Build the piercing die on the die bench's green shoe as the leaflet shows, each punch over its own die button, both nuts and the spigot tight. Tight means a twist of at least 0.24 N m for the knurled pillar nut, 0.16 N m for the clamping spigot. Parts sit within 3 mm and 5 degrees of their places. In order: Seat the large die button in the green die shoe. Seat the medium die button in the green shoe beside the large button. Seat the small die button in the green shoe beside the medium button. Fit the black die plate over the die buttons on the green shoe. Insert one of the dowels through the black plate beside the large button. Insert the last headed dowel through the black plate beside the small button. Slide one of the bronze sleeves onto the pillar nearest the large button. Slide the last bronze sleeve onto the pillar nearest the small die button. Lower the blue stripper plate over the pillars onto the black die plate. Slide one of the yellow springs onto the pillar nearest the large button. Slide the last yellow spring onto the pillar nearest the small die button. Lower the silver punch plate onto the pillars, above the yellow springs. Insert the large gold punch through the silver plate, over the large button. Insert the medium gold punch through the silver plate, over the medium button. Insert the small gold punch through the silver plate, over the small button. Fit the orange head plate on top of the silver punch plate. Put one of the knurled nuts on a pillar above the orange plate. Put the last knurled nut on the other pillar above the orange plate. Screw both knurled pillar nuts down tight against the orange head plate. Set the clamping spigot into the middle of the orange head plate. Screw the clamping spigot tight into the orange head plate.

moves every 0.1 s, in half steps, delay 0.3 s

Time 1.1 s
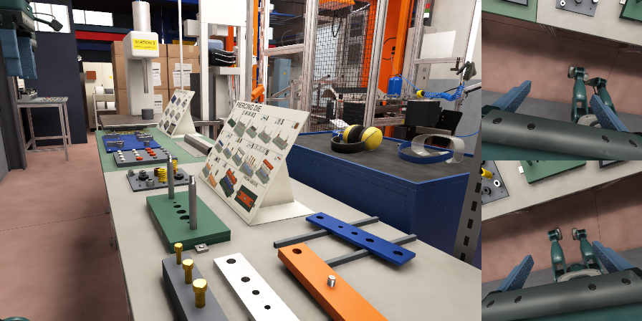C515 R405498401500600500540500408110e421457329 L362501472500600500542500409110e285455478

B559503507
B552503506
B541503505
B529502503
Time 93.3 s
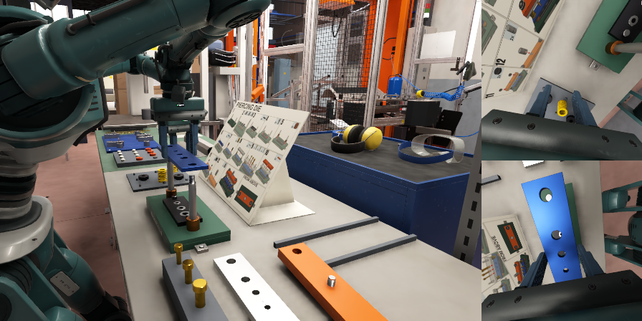C515 R469543423500600499410500457056e500471358 L460559481499600500426500433040e411484533

R500498500
R500506500
R500516500
R500520500 L500500500
R498522501
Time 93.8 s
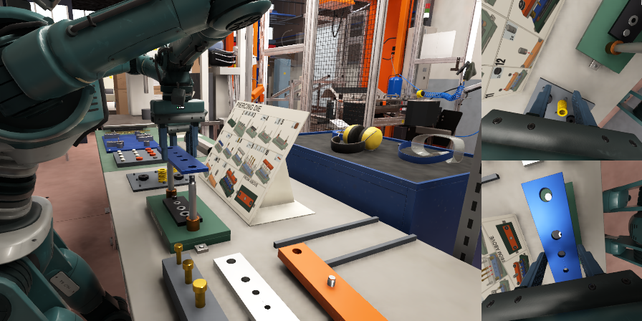C515 R469543423500600499410500457056e501471358 L460559481500600500426500433040e411484533

R498522501
R500524500
R500526500
R499534498
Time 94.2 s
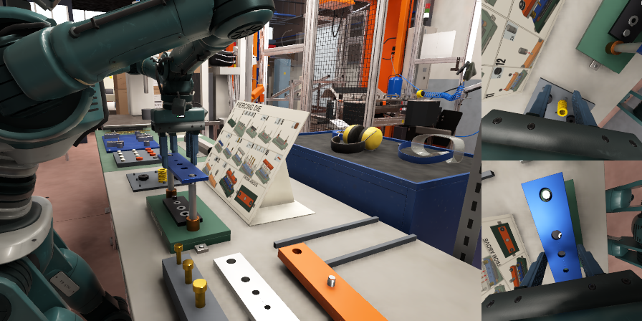C515 R469549423500600499410500457056e502474359 L460559481500600500426500433040e411484533

R500548500
R500562500
R500560500
R500546500
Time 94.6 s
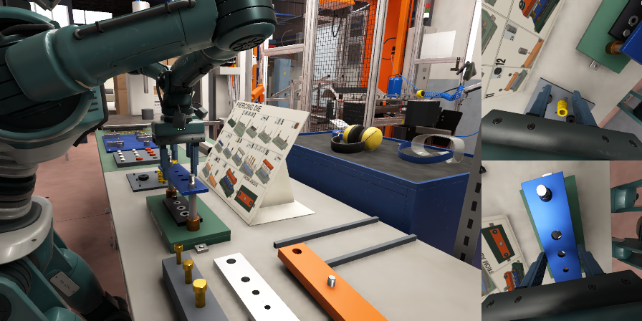C515 R469556423500600500410500457056e503477361 L460559481500600500426500433040e411484533

R500528500
R500512500
R500502500
R500498500499500498500
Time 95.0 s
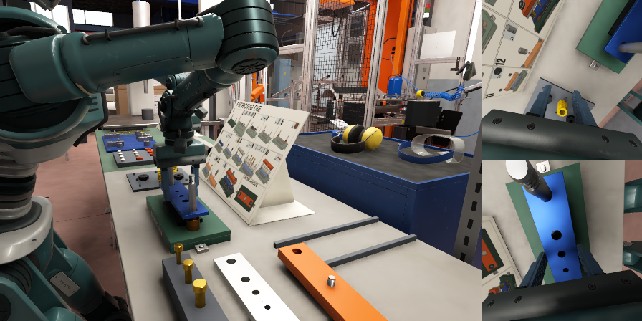C515 R469568423500600499410500457056e505485364 L460559481500600500426500433040e411484533

hold
hold
R500502500499500498511
hold
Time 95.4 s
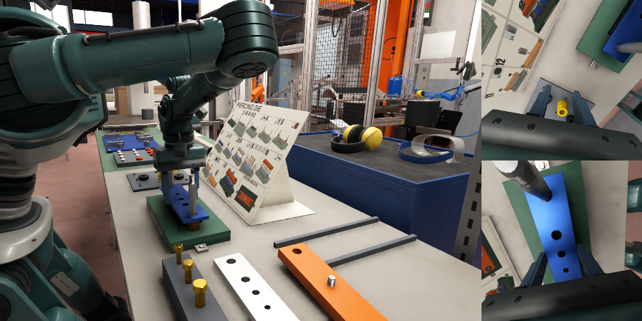C515 R469569423500600500410500457056e505486364 L460559481500600500426500433040e411484533

hold
R499502498498500501500
R499498498
R499484498
